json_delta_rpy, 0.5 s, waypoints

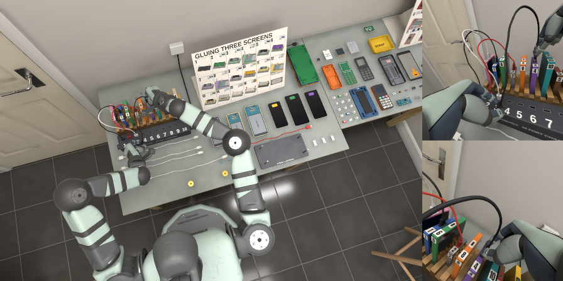R 679 24 183, 4 41 -91, 100 3 6, 1, tips 13 29 104, 13 48 106, 6 38 53, -8 36 47. L 529 97 123, 44 -44 -79, -71 -71 0, 4, tips 13 -27 105, 14 -51 106, 6 -38 52, -9 -37 46. Base. Camera 173 -75 1253, 25 -10 -96, -28 -96 2

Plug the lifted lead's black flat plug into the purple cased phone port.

{"right": {"position": {"x": 0.4, "y": -0.7, "z": -3.7}, "grip": 0.00, "thumb": {"thumb_x": 1.0, "thumb_y": 9.9, "thumb_z": -2.9}, "index": {"index_x": 2.1, "index_y": -10.4, "index_z": -3.3}, "middle": {"middle_x": 0.0, "middle_y": 0.0, "middle_z": -0.1}, "ring": {"ring_x": 0.0, "ring_y": 0.1, "ring_z": 0.0}}, "left": {"position": {"x": -0.1, "y": 0.1, "z": 0.1}, "grip": 0.00, "thumb": {"thumb_x": 0.8, "thumb_y": -9.9, "thumb_z": -2.9}, "index": {"index_x": 1.2, "index_y": 9.8, "index_z": -3.3}, "middle": {"middle_x": 0.0, "middle_y": -0.1, "middle_z": 0.4}, "ring": {"ring_x": 0.0, "ring_y": 0.0, "ring_z": -0.1}}}
